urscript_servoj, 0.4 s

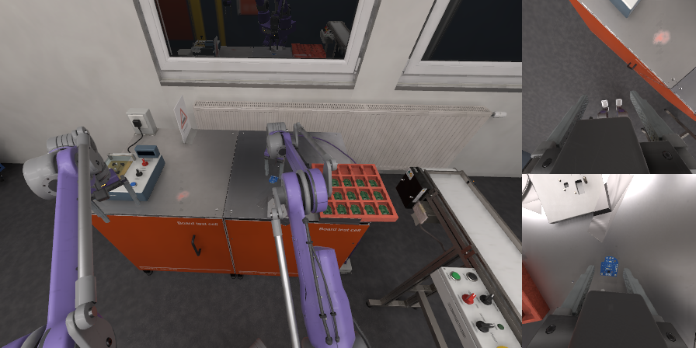R joints 36 52 103 5 83 -153, 499 -578 40, -1 0 -100, 89 45 -1, 54. L joints -17 41 75 -3 81 17, 587 -10 227, 0 0 -100, 0 -100 0, 80. Torso joints 255. Camera 19 -55 791, 50 -47 -73, -68 -73 0
servoj([0.6334, 0.9073, 1.7927, 0.0928, 1.4480, -2.6749]) # right
rq_move(83) # right
servoj([-0.3000, 0.7125, 1.3149, -0.0481, 1.4165, 0.3037]) # left
rq_move(0) # left
set_torso([0.255])

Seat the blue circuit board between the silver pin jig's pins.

servoj([0.6309, 0.9191, 1.7902, 0.0946, 1.4428, -2.6784]) # right
servoj([-0.3000, 0.7133, 1.3146, -0.0479, 1.4173, 0.3036]) # left
